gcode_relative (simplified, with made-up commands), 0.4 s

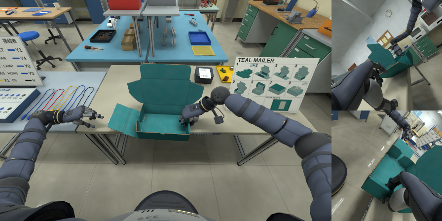R 481 -93 47, 0 0 -100, 0 100 0, 4, tips 15 36 124, 22 56 123, 6 56 123, -10 44 56, -22 42 51. L 470 367 64, 17 -67 -72, -17 70 -69, 53, tips 15 -1 122, 17 -94 124, 6 -45 90, -10 -40 66, -21 -39 60. Base. Head 2 50. Camera 125 3 587, 64 3 -77, 4 -100 0

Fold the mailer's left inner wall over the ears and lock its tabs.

T1 G91 G1 X0.0 Y0.0 Z0.0 A0.0 B0.0 C0.0 S0.0
T1 M100 (thumb) 0.0 0.9 -1.0
T1 M100 (index) -0.1 -1.0 -0.2
T2 G91 G1 X0.0 Y0.0 Z0.0 A0.0 B0.0 C0.0 S95.9
T2 M100 (thumb) -1.3 8.3 -0.6
T2 M100 (index) 4.9 -8.5 -0.6
T2 M100 (middle) 1.5 -45.7 18.3
